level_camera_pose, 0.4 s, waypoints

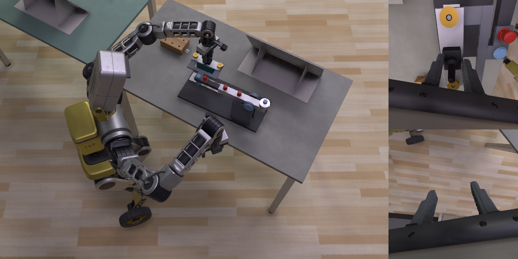R 51 1396 594, 0 100 0, 93 0 36, 59. L 48 1573 1165, 0 100 0, -69 0 -72, 32. Base. Camera 1826, -1 90 44, 100 1 0
R513849399500600500593500536059 L512893541500600500431500428032 B500500500

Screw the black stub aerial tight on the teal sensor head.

L512893541500600500513500401032
